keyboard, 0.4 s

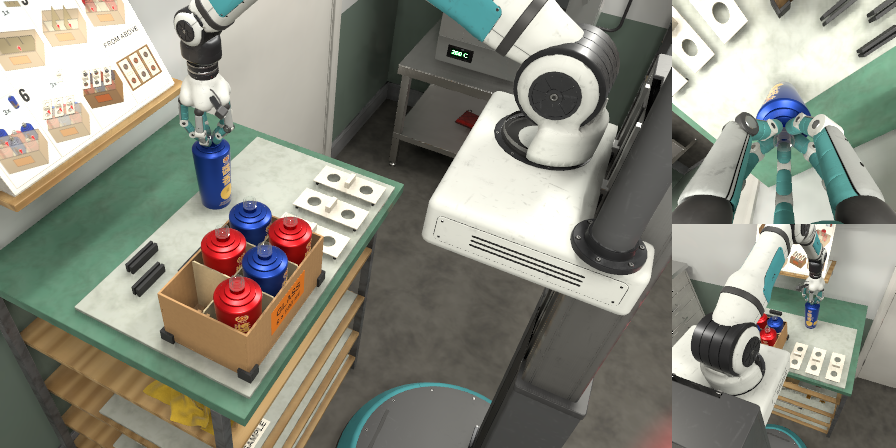R -219 771 1059, 0 100 0, -89 0 45, 18, tips 0 -17 146, 16 -5 146, 10 14 146, -10 14 146, -16 -5 146. Base. Camera 967, 4 69 72, 100 -6 0

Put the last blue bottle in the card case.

> d1 r33 s5 z5
